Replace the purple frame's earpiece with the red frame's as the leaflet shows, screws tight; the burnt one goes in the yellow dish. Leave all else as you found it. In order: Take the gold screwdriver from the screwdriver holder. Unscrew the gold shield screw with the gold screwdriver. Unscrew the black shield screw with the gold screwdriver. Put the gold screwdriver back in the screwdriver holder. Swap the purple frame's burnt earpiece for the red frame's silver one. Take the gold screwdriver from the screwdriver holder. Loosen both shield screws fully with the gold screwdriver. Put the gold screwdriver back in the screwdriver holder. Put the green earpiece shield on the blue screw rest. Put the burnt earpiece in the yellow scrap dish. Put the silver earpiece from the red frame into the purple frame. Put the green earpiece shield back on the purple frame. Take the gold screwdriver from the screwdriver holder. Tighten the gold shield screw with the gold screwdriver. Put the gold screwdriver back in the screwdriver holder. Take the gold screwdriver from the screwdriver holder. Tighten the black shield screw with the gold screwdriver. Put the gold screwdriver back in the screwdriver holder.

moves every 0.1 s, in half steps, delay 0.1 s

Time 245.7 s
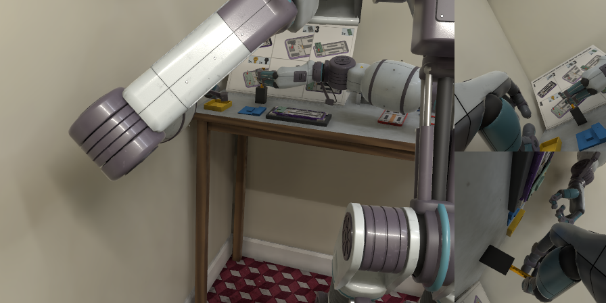C523 R533591637437506577422500437004t521544653i534569655m509569654e675585542 L495590595523560576490580440003t524459633i527425635m509446593e457571428

R502482501
R499476502
R499472502502500501500
R498470499
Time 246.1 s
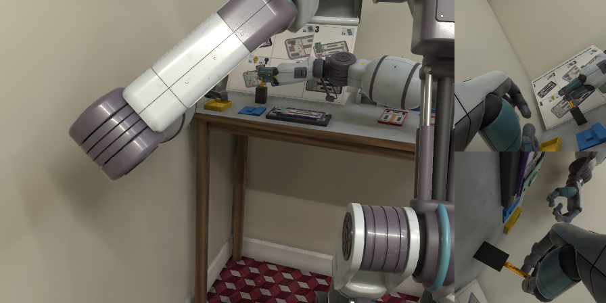C523 R533587637437506578422500437004t521544653i534569655m509569654e677583544 L495590595523560576490580440003t524459633i527425635m509446593e457571428

R500470497
R500466500
R501468498
R501472498
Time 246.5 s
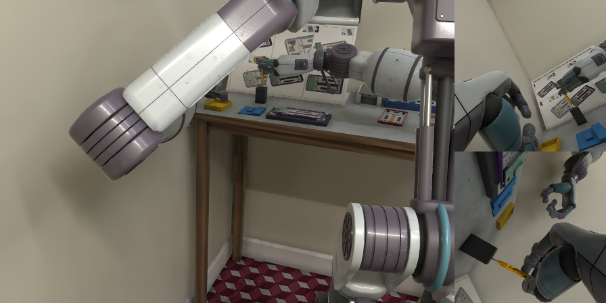C523 R533581637437506578422500437004t521544653i533568655m509569654e679579547 L495590595523560576490580440003t524459633i527425635m509446593e457571428

hold
R500496500
hold
hold
